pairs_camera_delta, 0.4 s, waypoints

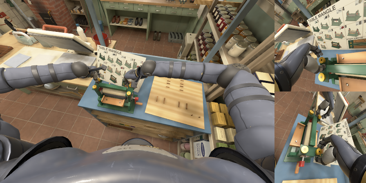R -41 -41 637, 0 52 85, -84 -46 28, 36, tips 15 21 125, 24 72 125, 7 72 125, -10 41 66, -22 39 59. L -266 -84 662, 0 53 85, 22 83 -51, 35, tips 15 -22 125, 24 -72 125, 7 -73 125, -9 -40 66, -21 -39 60. Base. Camera 745, 0 -52 -85

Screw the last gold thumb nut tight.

R: position x=+0 y=+0 z=+0 grip=-12 thumb thumb_x=+0 thumb_y=+6 thumb_z=+0 index index_x=+0 index_y=-6 index_z=+0 middle middle_x=+0 middle_y=-5 middle_z=+0 ring ring_x=+0 ring_y=+0 ring_z=+0 little little_x=+0 little_y=+0 little_z=+0 | L: position x=+0 y=+0 z=+0 grip=-11 thumb thumb_x=+0 thumb_y=-5 thumb_z=+0 index index_x=+0 index_y=+5 index_z=+0 middle middle_x=+0 middle_y=+5 middle_z=+0 ring ring_x=+0 ring_y=+0 ring_z=+0 little little_x=+0 little_y=+0 little_z=+0 | base forward=+0 left=+0 turn_left=+0.0
